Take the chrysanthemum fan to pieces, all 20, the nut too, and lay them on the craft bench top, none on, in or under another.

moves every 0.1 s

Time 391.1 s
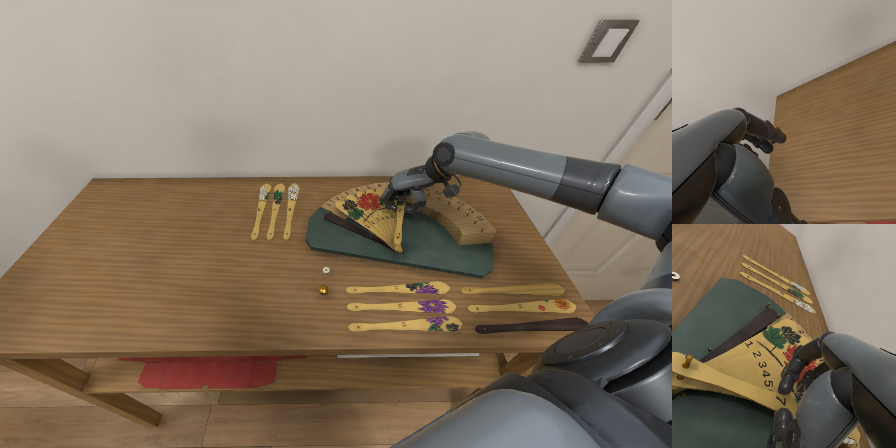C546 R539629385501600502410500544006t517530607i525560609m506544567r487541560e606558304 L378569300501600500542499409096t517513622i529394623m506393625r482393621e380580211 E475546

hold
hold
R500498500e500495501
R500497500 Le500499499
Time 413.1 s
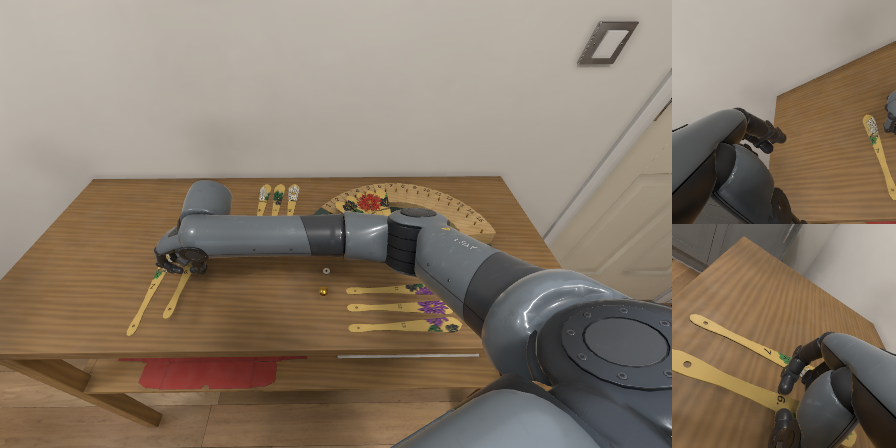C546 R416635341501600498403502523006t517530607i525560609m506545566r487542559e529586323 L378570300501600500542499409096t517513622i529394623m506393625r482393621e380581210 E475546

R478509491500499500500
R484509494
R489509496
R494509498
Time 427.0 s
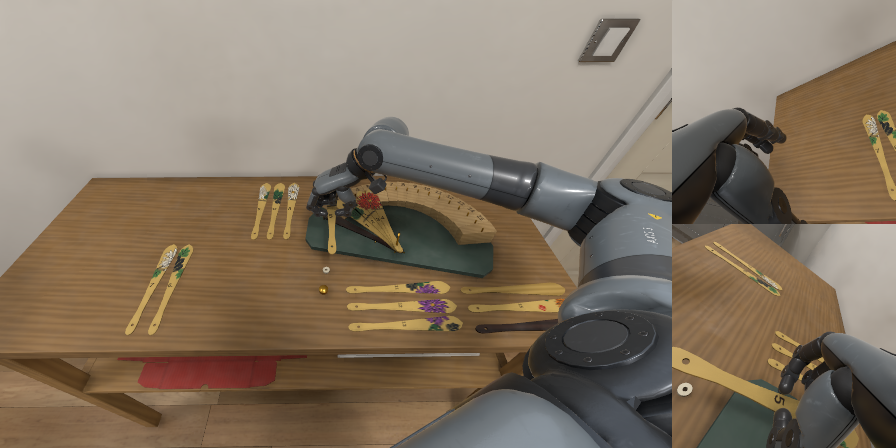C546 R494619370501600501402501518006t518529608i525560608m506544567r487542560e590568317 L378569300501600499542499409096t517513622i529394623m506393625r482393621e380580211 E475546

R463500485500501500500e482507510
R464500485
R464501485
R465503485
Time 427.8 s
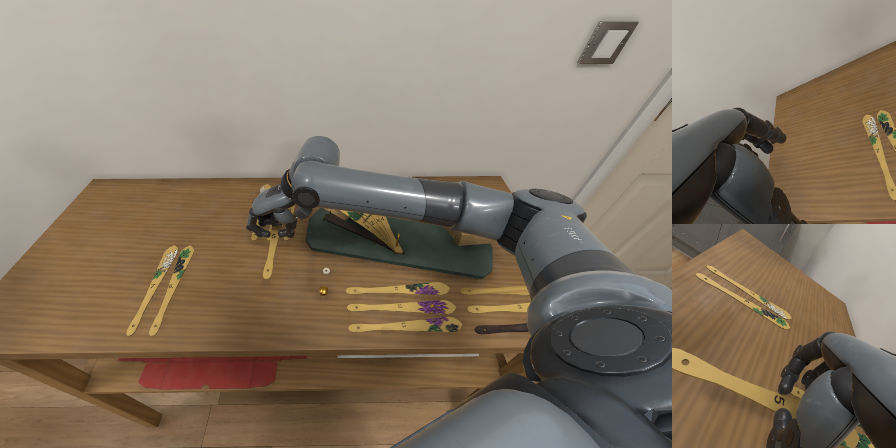C546 R463623357501600499402501520006t518529608i525560608m506544567r487542560e571578325 L378570300501600499542499409096t517513622i529394623m506393625r482393621e380581210 E475546

R467509486
R467510486
R468510487t500504499i500497499r500500499
R469510487
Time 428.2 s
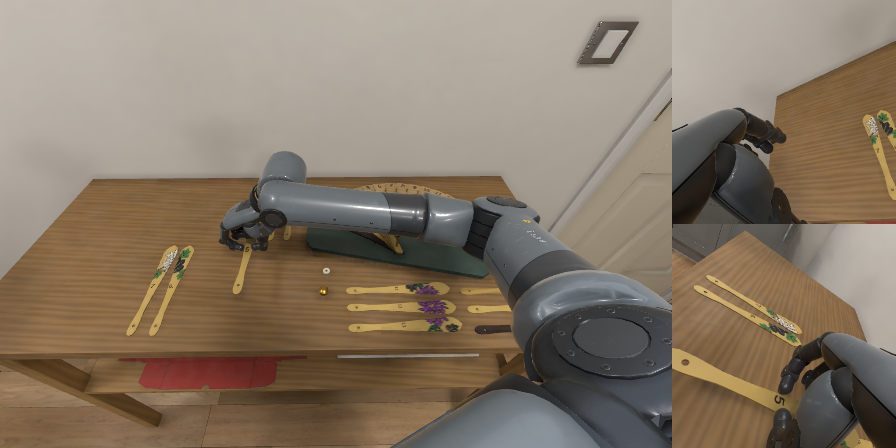C546 R449627351501600499402501521006t518529608i525560608m506544567r487542560e559583326 L378570300501600499542499409096t517513622i529394623m506393625r482393621e380581210 E475546

R470510487
R470509487500501501500
R469509487
R468509487500501500500
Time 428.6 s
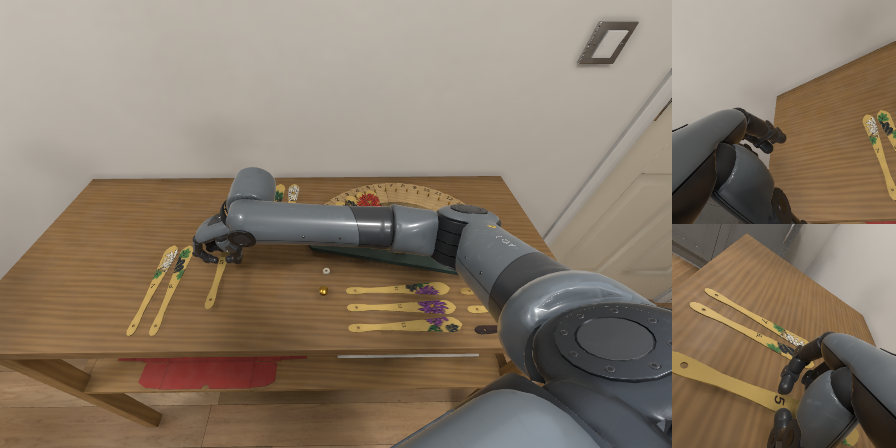C546 R435631345501600499402501521006t517530608i525560609m506544567r487542559e547586326 L378570300500600499542499409096t517513622i529394623m506393625r482393621e380581210 E475546

R469510488e472502498
R471510488
R477509490
R482509492
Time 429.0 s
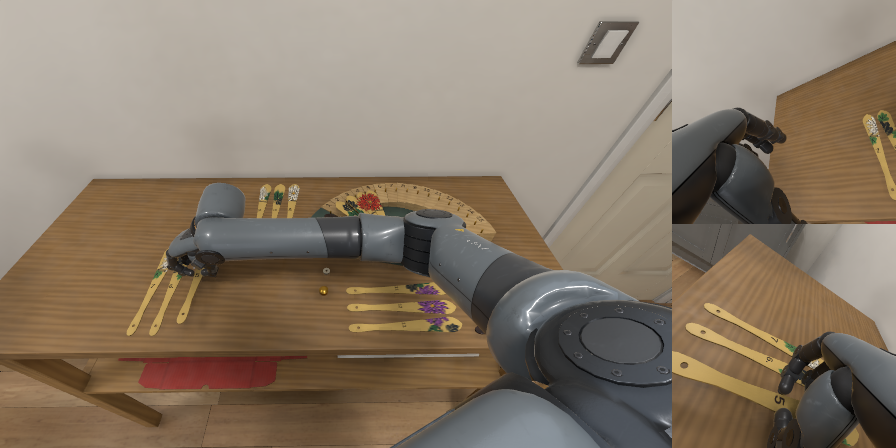C546 R423636340501600499402502522006t517530608i525560609m506544567r487542559e536587324 L378570300501600499542499409096t517513622i529394623m506393625r482393621e380581210 E475546

R487509495
R491510496
R495509498
R498508500
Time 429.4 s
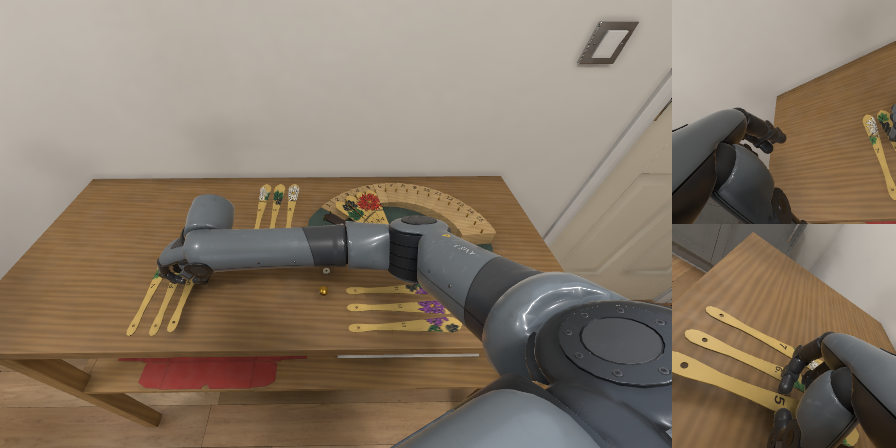C546 R418640338501600499402502522006t517530608i525560609m506544567r487542559e531589322 L378570300501600500542499409096t517513622i529394623m506393625r482393621e380581211 E475546

R500507500
R501506499
R500503499500501500500
R500502500
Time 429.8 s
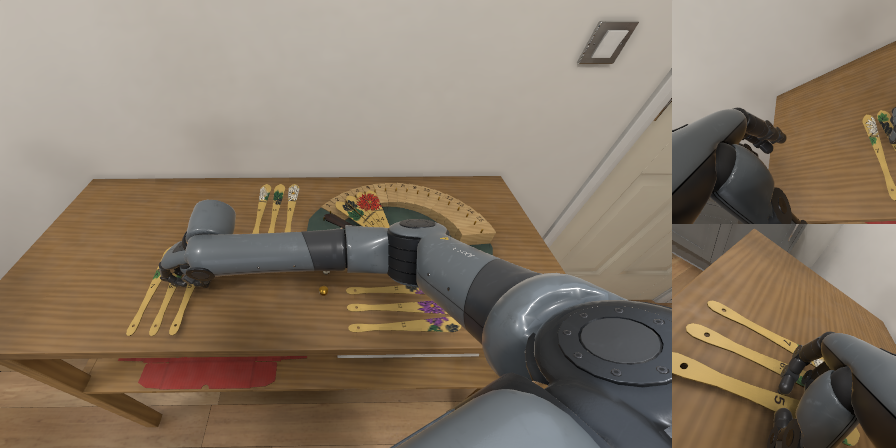C546 R418642338501600499403501522006t517530608i525560609m506544567r487542559e531590321 L378570300501600500542499409096t517513622i529394623m506393625r482393621e380581210 E475546

R500501500500500500500
hold
hold
Rt500502499i500498499
Rt499500500i500499500
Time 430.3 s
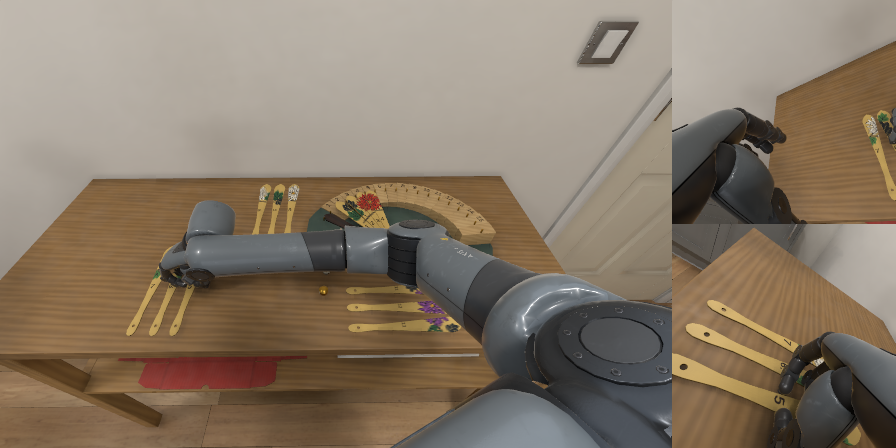C546 R418642338501600499403501522006t517530608i525560609m506544567r487542559e531590321 L378570300501600500542499409096t517513622i529394623m506393625r482393621e380581210 E475546

Rt500499500i500501500
Rt500498500i500502500
Rt500497500i500504500
Rt500498500i500505500m500500504r500499504
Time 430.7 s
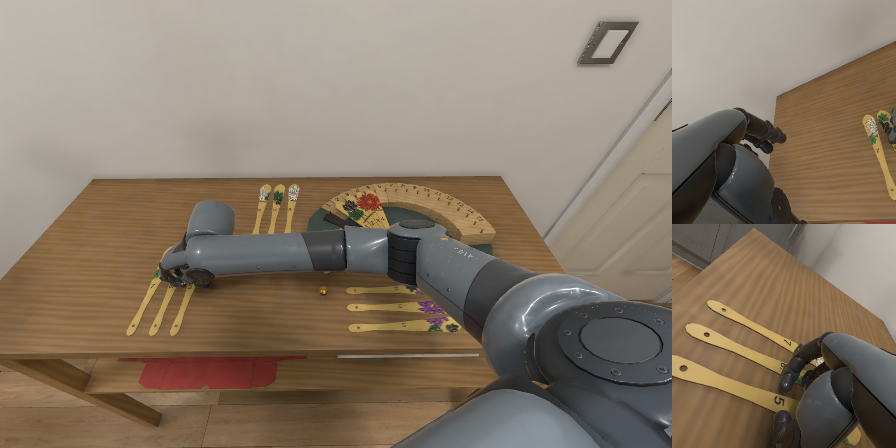C546 R418642338501600499403501522009t517528608i525563609m506544567r487542559e531590321 L378570300501600500542499409096t517513622i529394623m506393625r482393621e380581210 E475546

Rm500500506r500499505
Rm500500506r500499505
Rm500500504r500500504
hold
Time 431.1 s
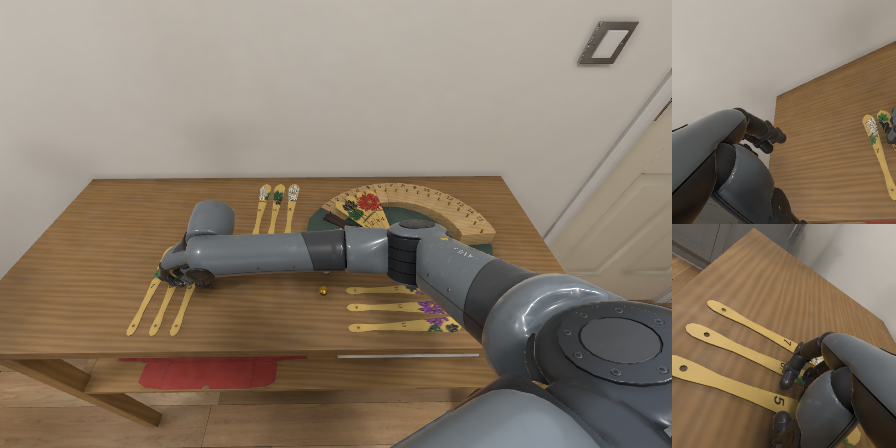C546 R418642338501600499403501522011t517527608i526566609m506544574r487540565e531590321 L378570300501600500542499409096t517513622i529394623m506393625r482393621e380581210 E475546

hold
R501498500m500500501r500500501
R501496500
R500493500
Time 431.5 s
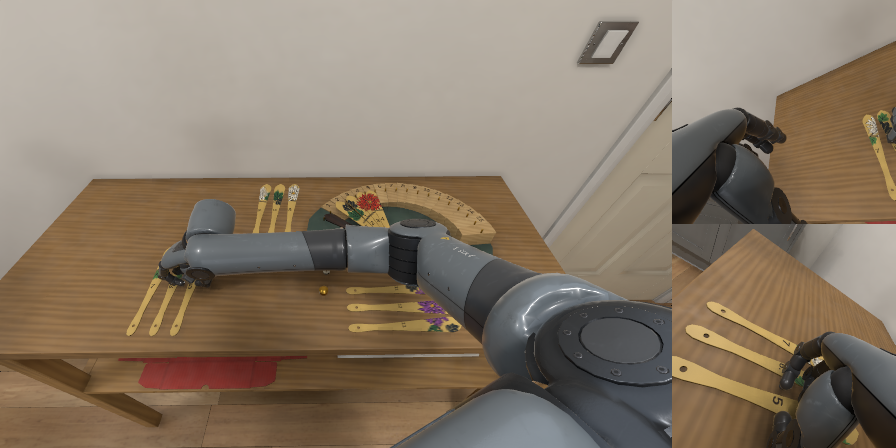C546 R418641338501600499403501522011t517527608i526566609m506544575r487540567e531590322 L378570300501600500542499409096t517513622i529394623m506393625r482393621e380581210 E475546

R501490500
R506487502
R512486504500499501500
R521486508
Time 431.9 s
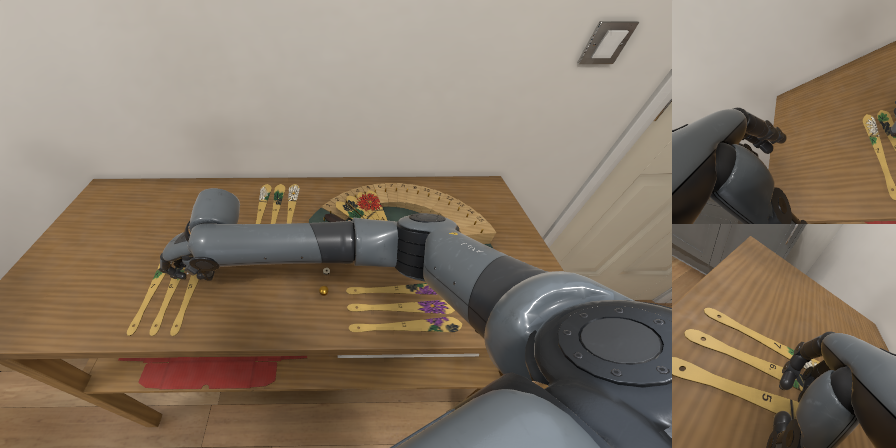C546 R422636339500600499402500522011t517527608i526566609m506544575r487540567e535588323 L378570300501600500542499409096t517513622i529394623m506393625r482393621e380581211 E475546

R529487512500498501500
R535487515
R538487517500498501500
R539487516500497501500
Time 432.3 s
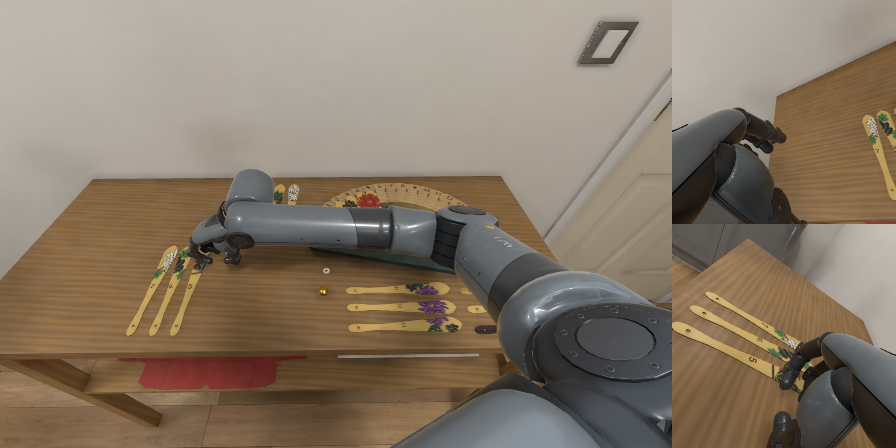C546 R437630346498600500402498519011t517527608i526566609m506544575r487540567e548586325 L378570300501600500542499409096t517513622i529394623m506393625r482393621e380581210 E475546

R538487516e535487503
R538488516499498501500
R538488516499497501500
R538489516500497501500
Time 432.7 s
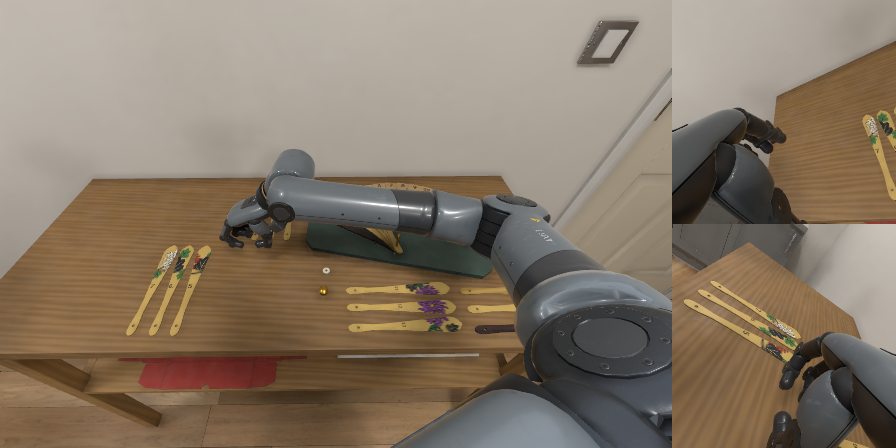C546 R454624353496600499401497515011t517527608i526566609m506544575r487540567e564581326 L378570300501600500542499409096t517513622i529394623m506393625r482393621e380581211 E475546

R539490517
R539493517500498501500
R540495517
R540498517499498501500
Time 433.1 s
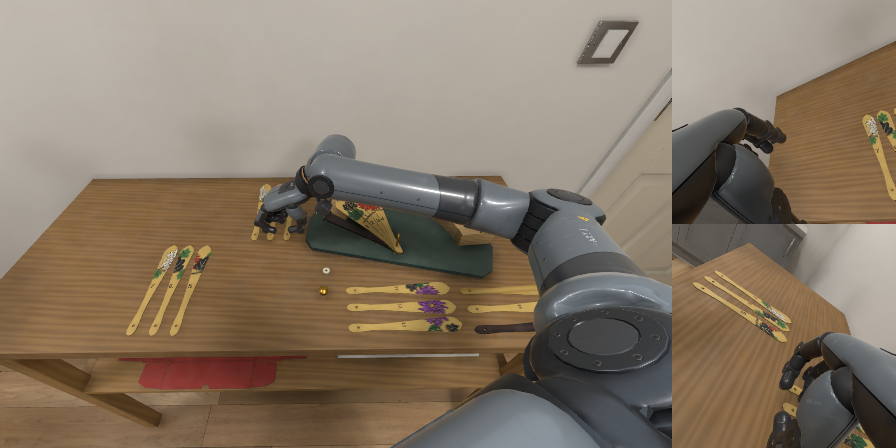C546 R471622361495600500401495513011t517527608i526566609m506544575r487540567e577576323 L378570300501600500542499409096t517513622i529394623m506393625r482393621e380581211 E475546

R540500517499497501500
R540501517500497501500
R540501516
R540501516500498500500
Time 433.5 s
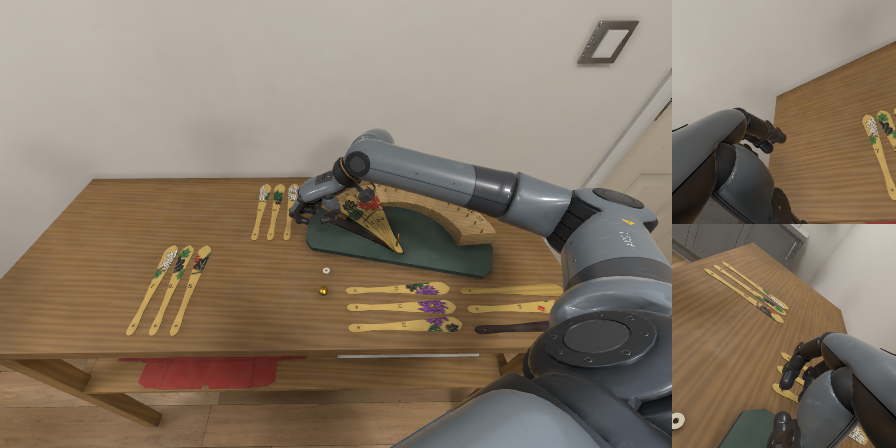C546 R489622368493600500401493509011t517527608i526566609m506544575r487540567e587572318 L378570300501600500542499409096t517513622i529394623m506393625r482393621e380581211 E475546

R540500516500497501500e516489491
R539500516
R540500516500498501500
R540500516500497501500
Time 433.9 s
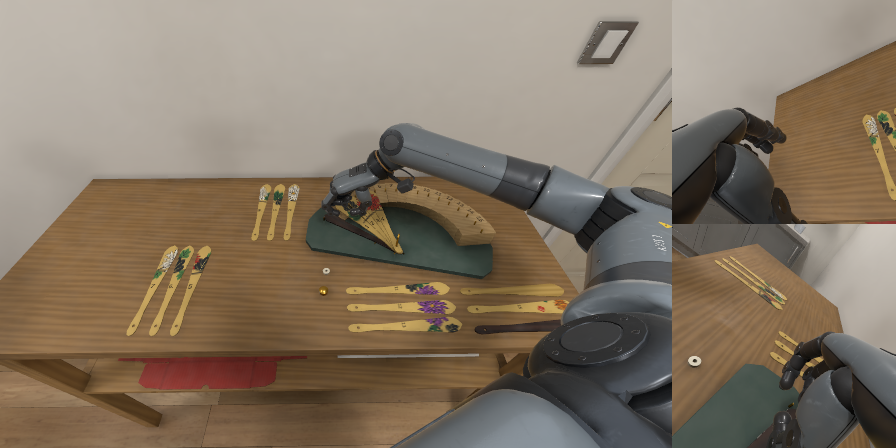C546 R506622375491600500401491505011t517527608i526566609m506544575r487540567e594569314 L378570300501600500542499409096t517513622i529394623m506393625r482393621e380581210 E475546

R540500517500498501500
R539500517500498501500
R537500516500498501500
R532503513500498500500
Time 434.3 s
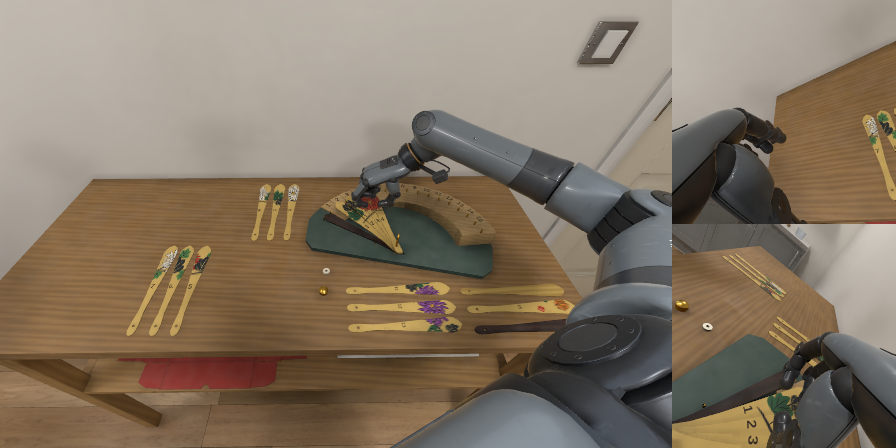C546 R523622383489599500401489502011t517527608i526566609m506544575r487540567e596568312 L378570300501600500542499409096t517513622i529394623m506393625r482393621e380581210 E475546

R525506510500498500500
R515509507
R507512504e498502502
R502514501
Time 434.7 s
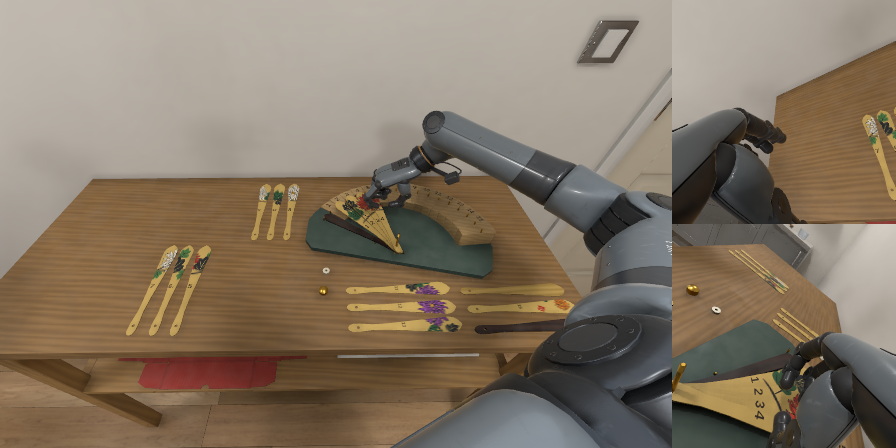C546 R528626385489599500401489501011t517527608i526566609m506544575r487540567e596569312 L378570300501600499542499409096t517513622i529394623m506393625r482393621e380580211 E475546

R501513500
R500512499
R500510500
R500507500
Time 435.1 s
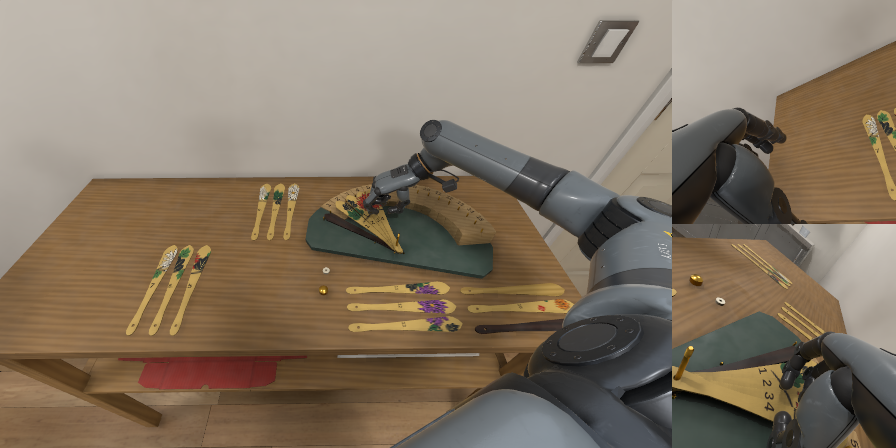C546 R529631385489599500401489501011t517527608i526566609m506544575r487540567e595571312 L378569300501600500542499409096t517513622i529394623m506393625r482393621e380580211 E475546

R501504500
hold
hold
hold
R500501500500500501500
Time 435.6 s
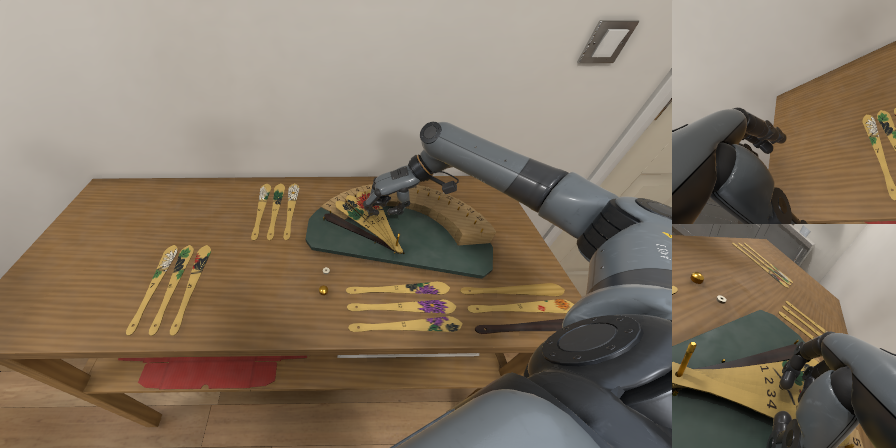C546 R529632385489599500401489501011t517527608i526566609m506544575r487540567e595571312 L378569300501600499542499409096t517513622i529394623m506393625r482393621e380580211 E475546

R500503500499500502500
R500504500499500503500
R500504500500500503500
R501504500500500503500
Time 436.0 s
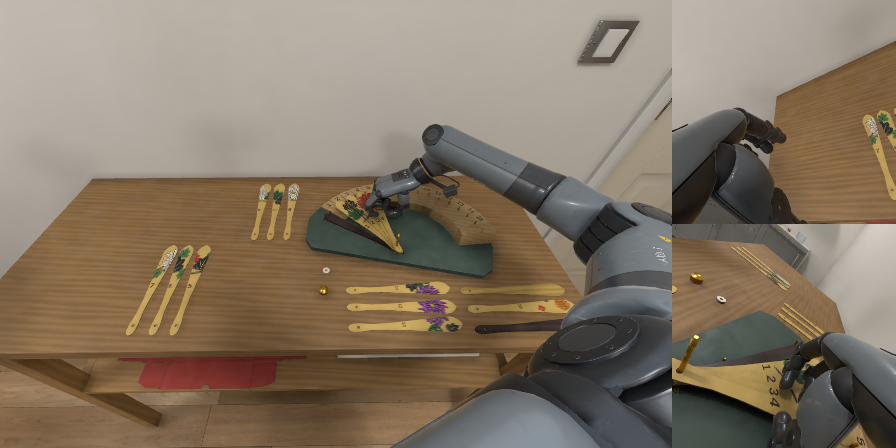C546 R529634385485599499401485501011t517527608i526566609m506544575r487540567e595573312 L378569300501600499542499409096t517513622i529394623m506393625r482393621e380580211 E475546

R501504500
R500504500
R499503500
R499502500
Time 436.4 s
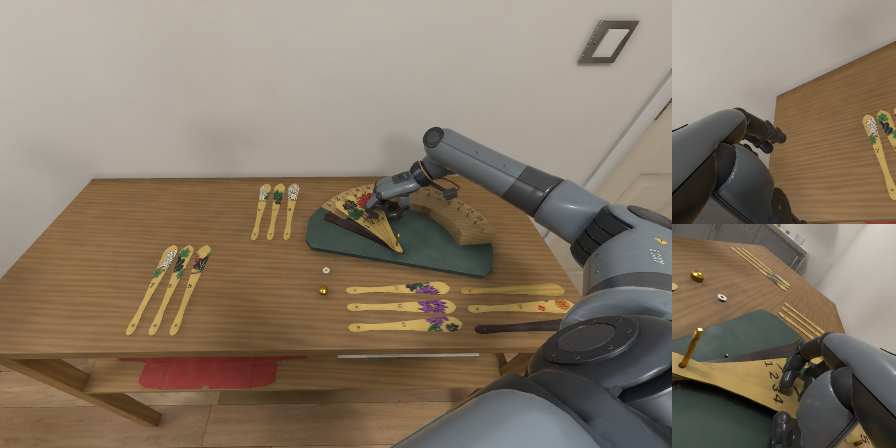C546 R529635385483599499401483501011t517527608i526566609m506544575r487540567e594574312 L378569300501600499542499409096t517513622i529394623m506393625r482393621e380580211 E475546

R499502500
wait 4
R501500500
hold
hold
hold
R501501500t500505500i499495500
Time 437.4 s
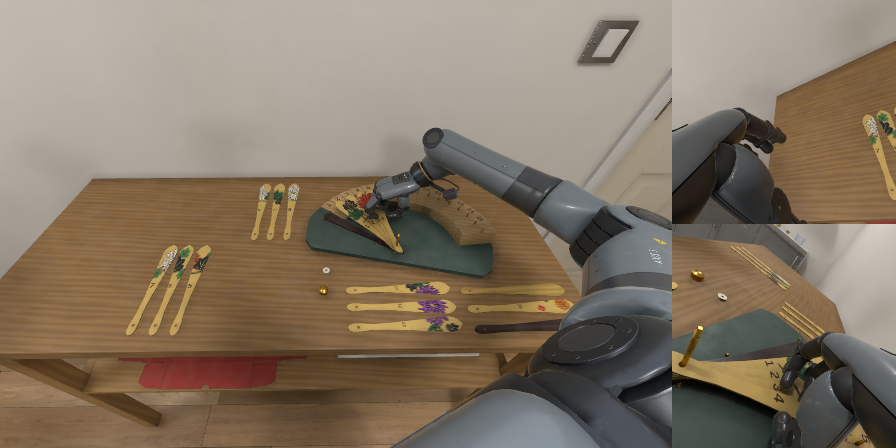C546 R529635385483599499401483501011t517527608i526566609m506544575r487540567e594574312 L378569300501600500542499409096t517513622i529394623m506393625r482393621e380580211 E475546

hold
hold
Rt500498500i500500501
Rt501499499i500498499m500500499r500500499
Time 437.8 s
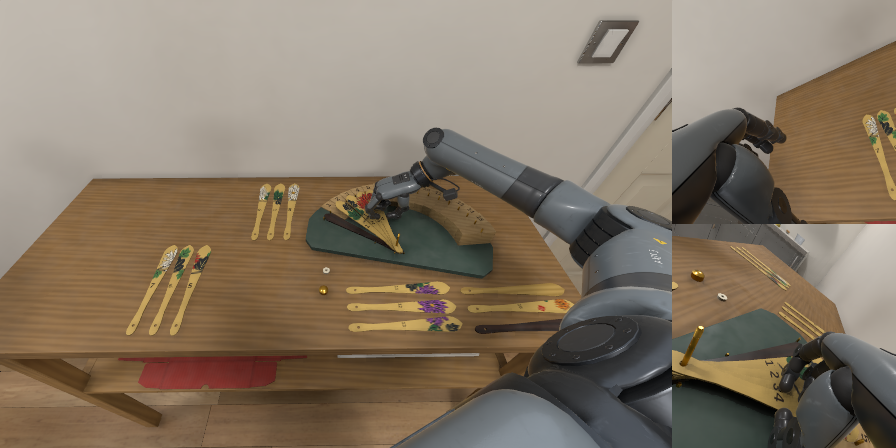C546 R529635385483599499401483501007t517530608i525562609m506544575r487540567e594574312 L378569300501600500542499409096t517513622i529394623m506393625r482393621e380580211 E475546

Rt501501498i500497498m500500497r500500497
Rt501503499i500496499
Rm500500497r500500497
Rm500500497r500500497
Rm500500497r500500497
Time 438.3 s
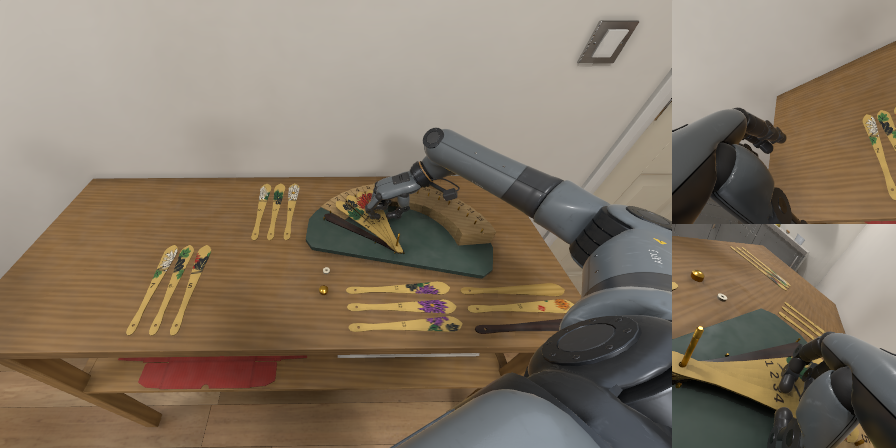C546 R529635385483599499401483501006t517530607i525561609m506544571r487541563e594574312 L378569300501600500542499409096t517513622i529394623m506393625r482393621e380580211 E475546

Rm500500497r500500497
R500501500500500499500m500500497r500501498
R500500500501500498500
R500499500501500496500
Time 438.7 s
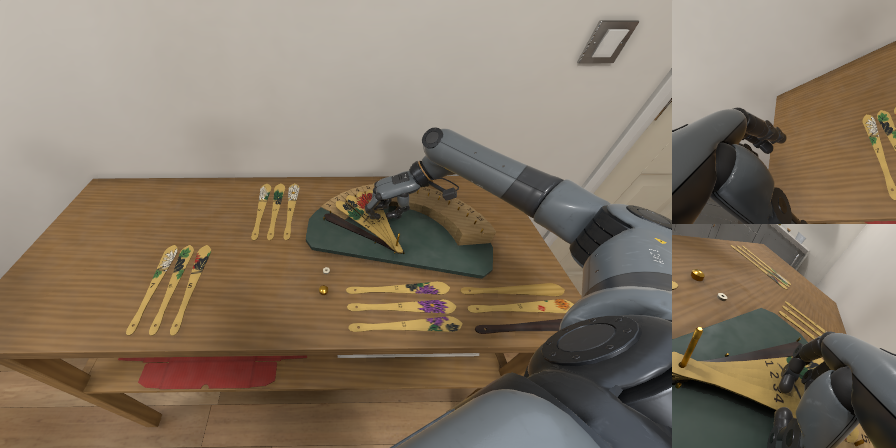C546 R529635385485599499401485501006t517530607i525561609m506544567r487541560e594574312 L378569300501600500542499409096t517513622i529394623m506393625r482393621e380580211 E475546

R500499500501500493500t500503499i500496498m500501499r500501499
R500498500502500492500
R500497500502500492500
R500497500501500494500
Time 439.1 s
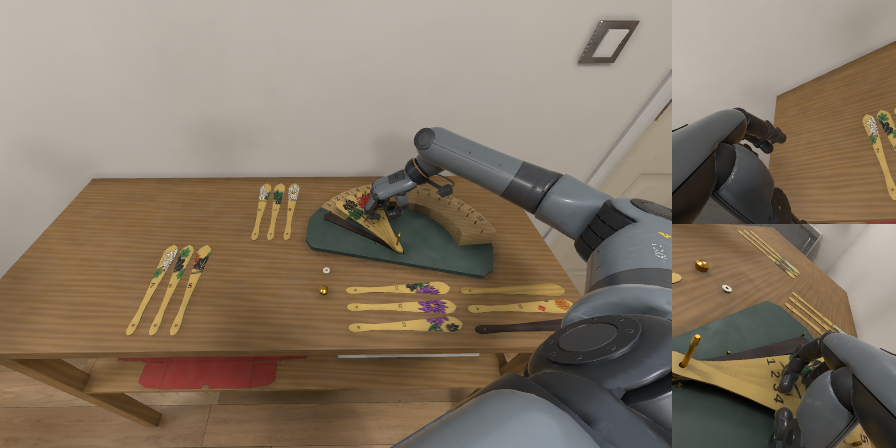C546 R529635385496600501400496500006t517531607i525561609m506545566r487542559e595571313 L378569300501600499542499409096t517513622i529394623m506393625r482393621e380580211 E475546

R500496500501500495500
R500496499
R500494500
R500494500
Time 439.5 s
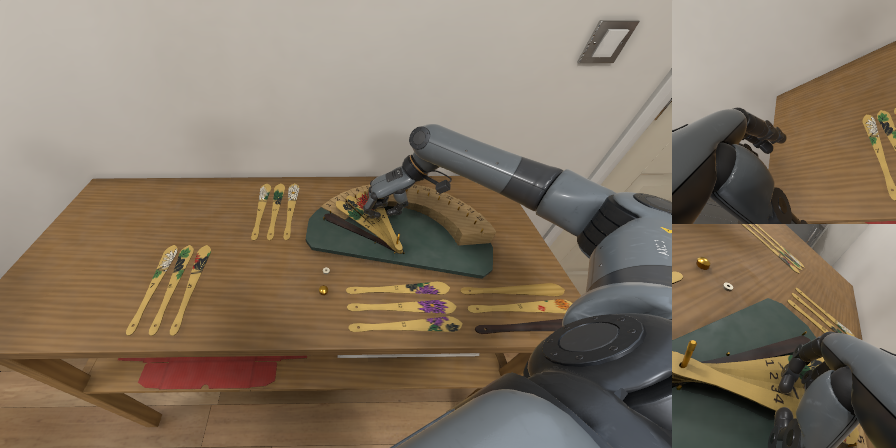C546 R529633385500600502400500501006t517531607i525561609m506545566r487542559e595570313 L378569300501600499542499409096t517513622i529394623m506393625r482393621e380580211 E475546

R500494500
R499495500
R499496500
hold
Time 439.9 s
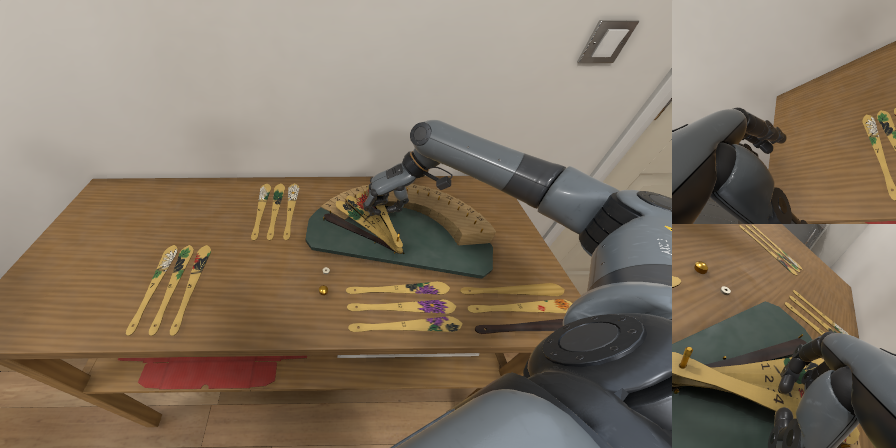C546 R529631385500600502400500501006t517530607i525561609m506545566r487542559e595569313 L378569300501600499542499409096t517513622i529394623m506393625r482393621e380580211 E475546

hold
R500499499
hold
R500500500
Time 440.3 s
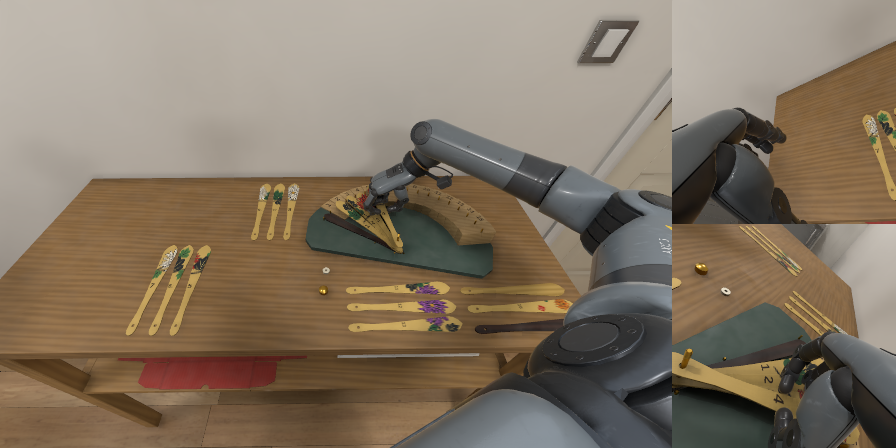C546 R529631385500600502400500501006t517530607i525561609m506545566r487542559e595569313 L378569300501600500542499409096t517513622i529394623m506393625r482393621e380580211 E475546

R500500500
R500498500
R500496500
R500494500
R500494500
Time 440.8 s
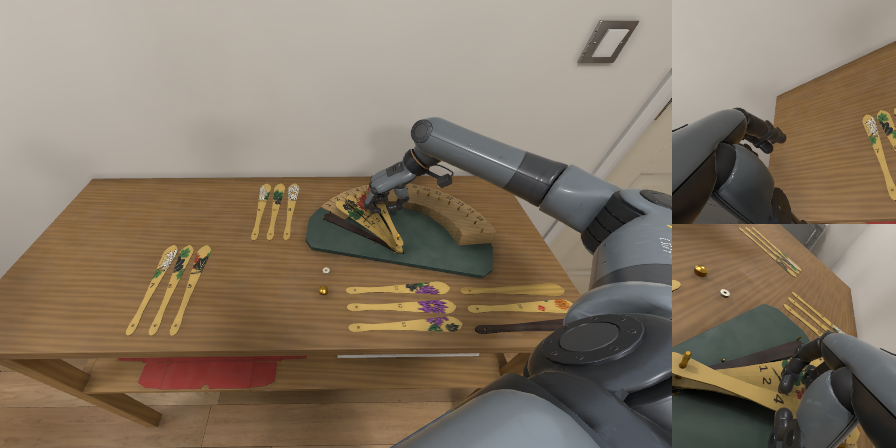C546 R529629385500600502400500500006t517530607i525561609m506545566r487542559e595568313 L378569300501600499542499409096t517513622i529394623m506393625r482393621e380580211 E475546

R500494500
R500493500
R500493500
R500494500e501493501
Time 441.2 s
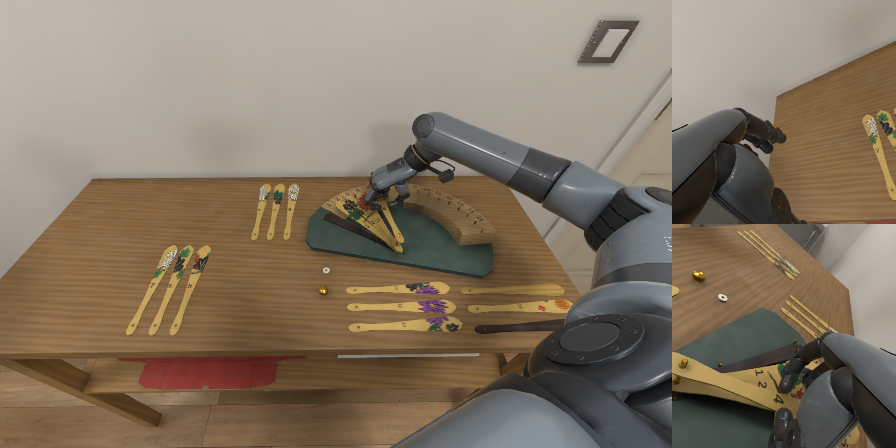C546 R529626385500600502400500500006t517530607i525561609m506545566r487542559e596567313 L378569300501600499542499409096t517513622i529394623m506393625r482393621e380580211 E475546

R500494500
R500493500
R500493500
R501493500
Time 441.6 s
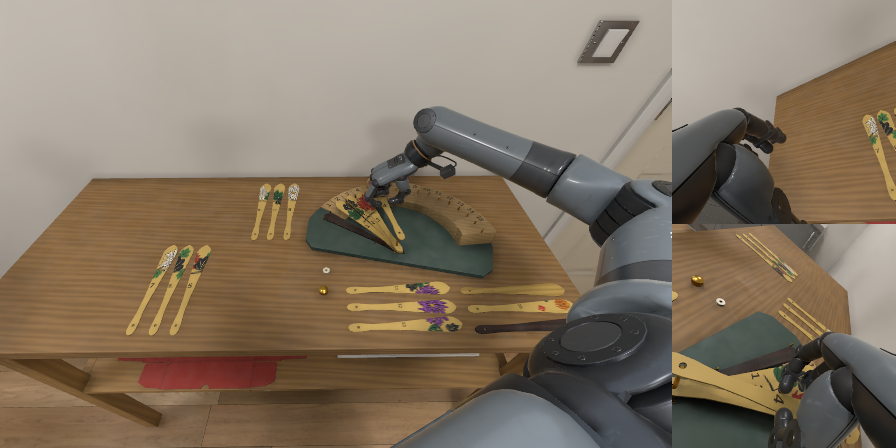C546 R529624385500600502400500500006t517530607i525561609m506545566r487542559e596565313 L378569300501600499542499409096t517513622i529394623m506393625r482393621e380580211 E475546

R500492499
R500492500
R500493500
R500495500
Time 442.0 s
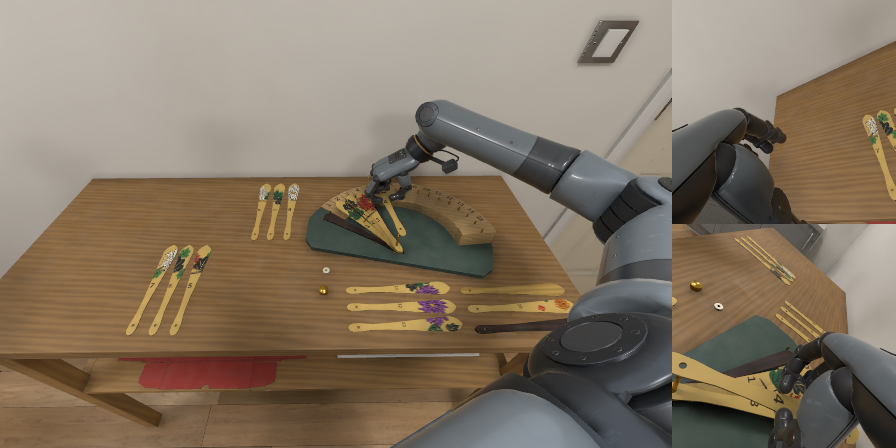C546 R529620385500600502400500501006t517530607i525561609m506545566r487542559e597564313 L378569300501600500542499409096t517513622i529394623m506393625r482393621e380580211 E475546

hold
hold
hold
R497500499
R494500497
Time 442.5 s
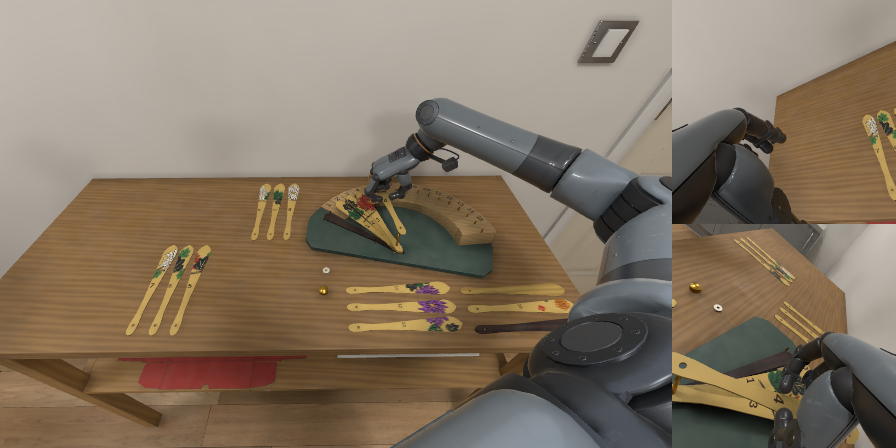C546 R528620385500600502400500501006t517530607i525561609m506545566r487542559e596564313 L378569300501600499542499409096t517513622i529394623m506393625r482393621e380580211 E475546

R489500494500501500500
R484500492
R478500490499502500500
R473500488499502500500
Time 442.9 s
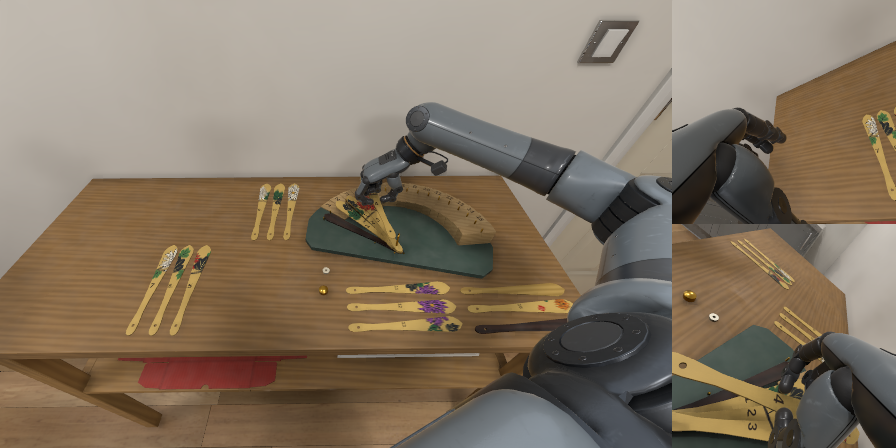C546 R522620382500600502400500502006t517530607i525561609m506545566r487542559e596564313 L378569300501600499542499409096t517513622i529394623m506393625r482393621e380580211 E475546

R469501486499502500500
R467501485500503500500
R467500484500503500500
R466499484499502500500
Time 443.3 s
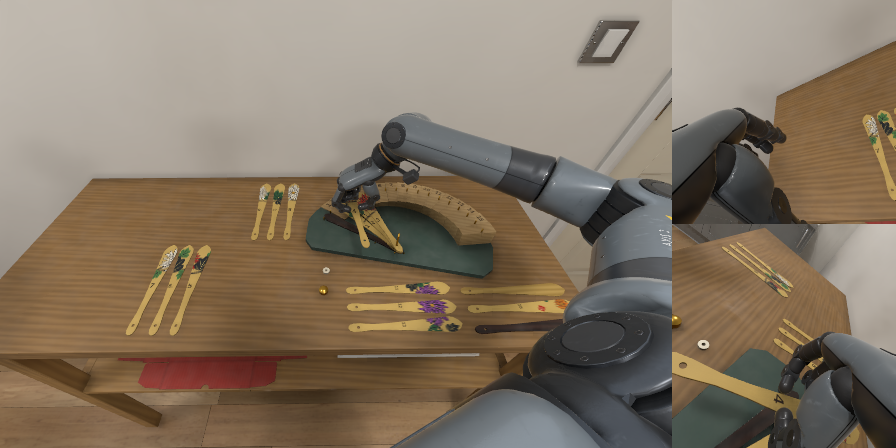C546 R508620375501600501400501506006t517530607i525561609m506545566r487542559e594566315 L378569300501600499542499409096t517513622i529394623m506393625r482393621e380580211 E475546

R467500484499502500500
R467500484499503500500e490503507
R466500484499503500500
R466500484500503501500
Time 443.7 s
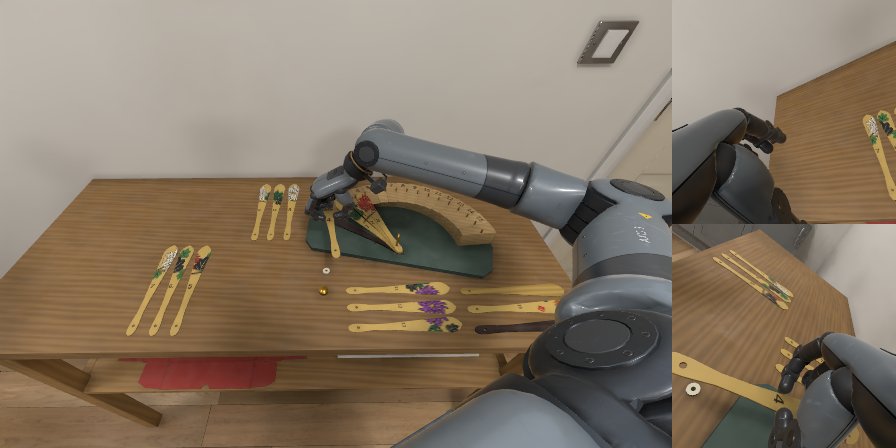C546 R493620368501600499401501510006t517530607i525561609m506545566r487542559e589569318 L378570300501600500542499409096t517513622i529394623m506393625r482393621e380581211 E475546

R466501484500502500500
R467500485500502500500
R467501485499502500500
R467503485499502500500
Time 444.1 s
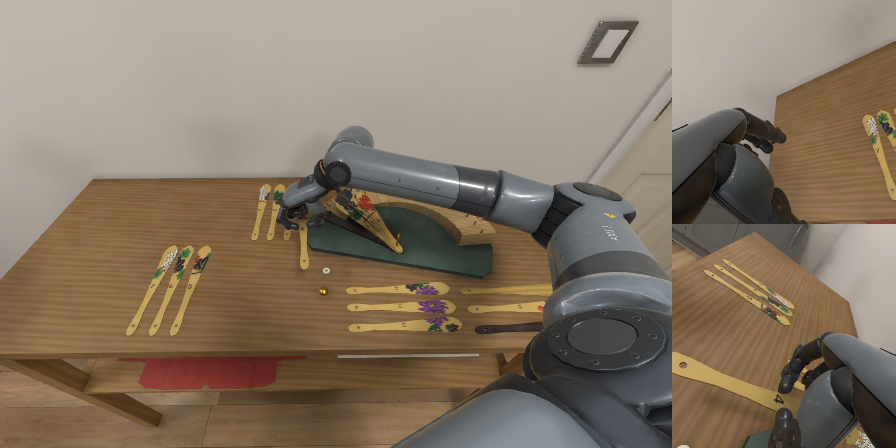C546 R478621361501600498401502514006t517530607i525561609m506545566r487542559e582573322 L378570300501600499542499409096t517513622i529394623m506393625r482393621e380581211 E475546

R468506486500502500500
R468507486500502501500
R470509486500502501500
R472510486500502500500
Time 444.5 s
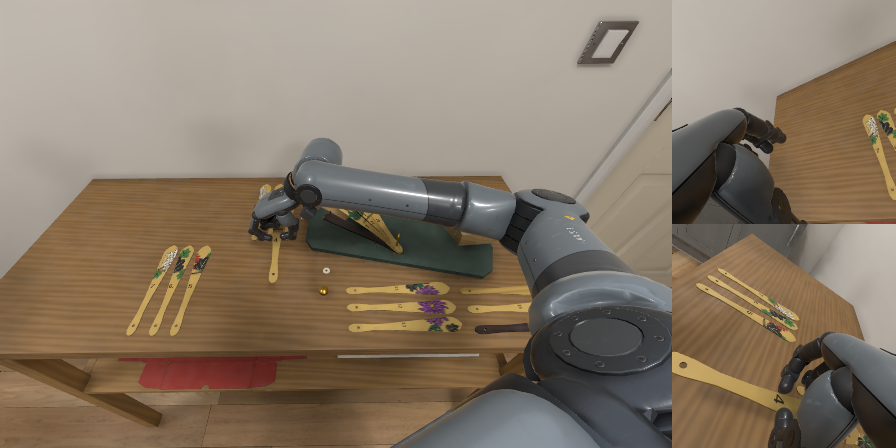C546 R464624355501600497401502517006t517530607i525561609m506545566r487542559e572578324 L378570300501600499542499409096t517513622i529394623m506393625r482393621e380581211 E475546

R471510486
R471510487500501500500
R470510487500501501500
R471510486500502501500e477507502
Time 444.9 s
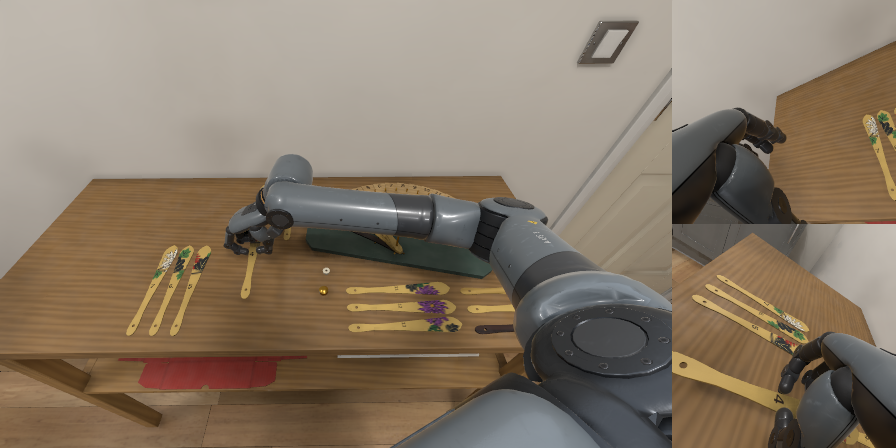C546 R452629349501600497402502518006t517530607i525561609m506545566r487542559e562583325 L378570300501600499542499409096t517513622i529394623m506393625r482393621e380581211 E475546

R472510486
R471510487500501500500
R472511487499501500500
R473510488
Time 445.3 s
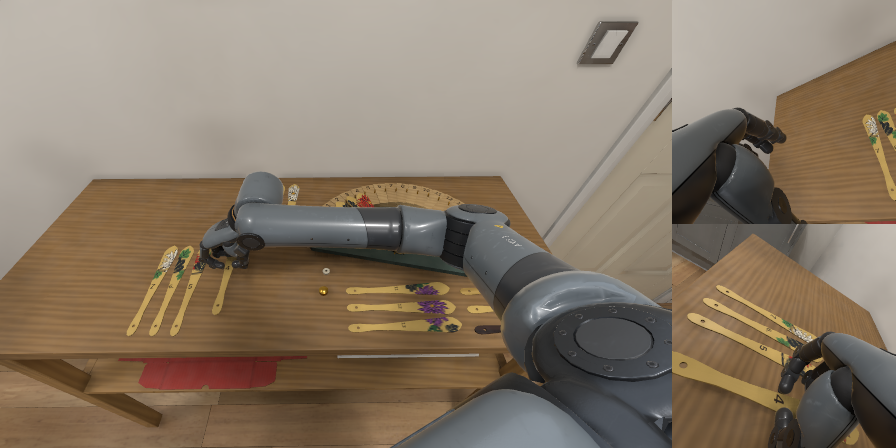C546 R439634343502600495402502520006t517530607i525561609m506545566r487542559e551586326 L378570300501600499542499409096t517513622i529394623m506393625r482393621e380581210 E475546

R477509489500502501500
R482510490
R487510493
R490510495
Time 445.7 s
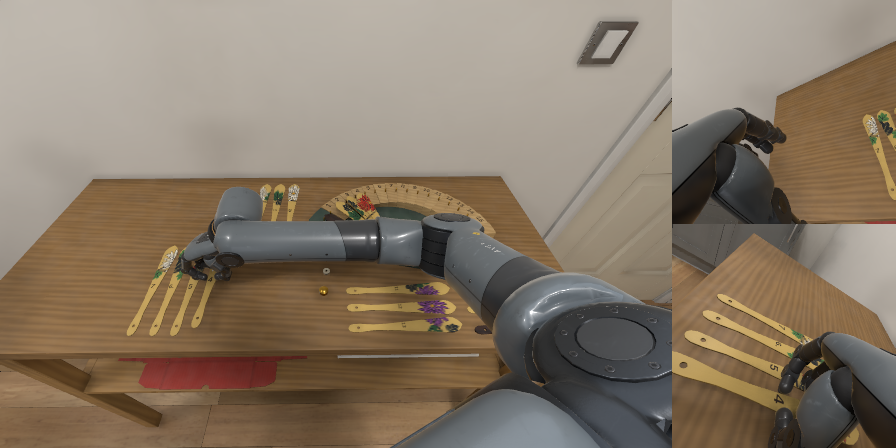C546 R430638339501600495402502522006t517530607i525561609m506545566r487542559e543589324 L378570300501600500542499409096t517513622i529394623m506393625r482393621e380581210 E475546

R495510497
R498508499
R500507500
R501505500
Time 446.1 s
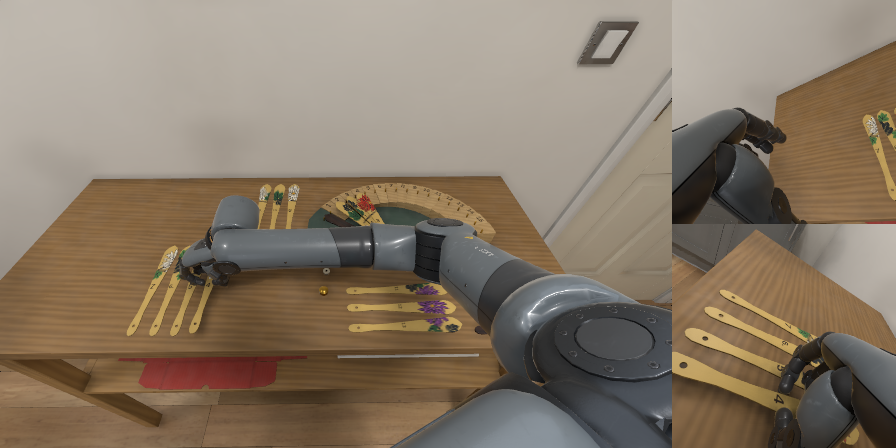C546 R429642338501600495402502522006t517530607i525561609m506545566r487542559e542591323 L378570300501600500542499409096t517513622i529394623m506393625r482393621e380581210 E475546

R501504500
R500502500
hold
Rt502503499i500496498
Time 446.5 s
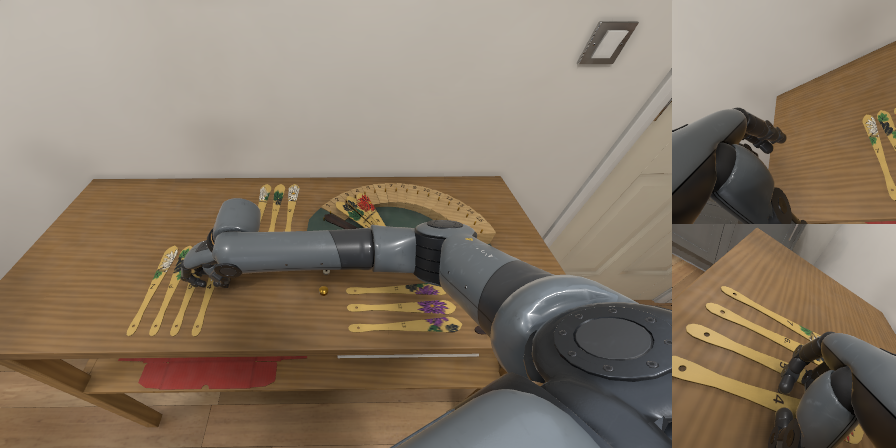C546 R429643338501600495402502522006t517530607i525561609m506545566r487542559e542591322 L378570300501600500542499409096t517513622i529394623m506393625r482393621e380581210 E475546

R500500500
hold
Rt501502499
Rt500501500i500499500
Rt500499500i500501500
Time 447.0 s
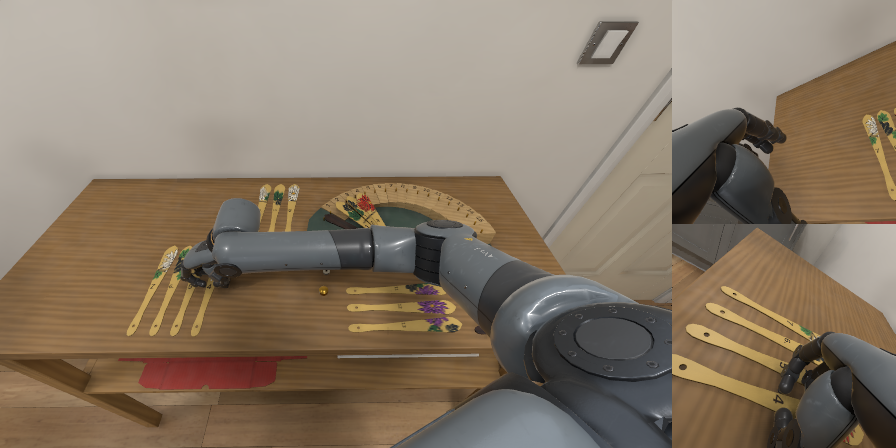C546 R429643338501600495402502522006t517530608i525560609m506545566r487542559e542591323 L378570300501600500542499409096t517513622i529394623m506393625r482393621e380581210 E475546

Ri500502500
Rt500498500i500503500
Rt500497500i500504500m500499504r500499503
Rt500498500m500499505r500499505
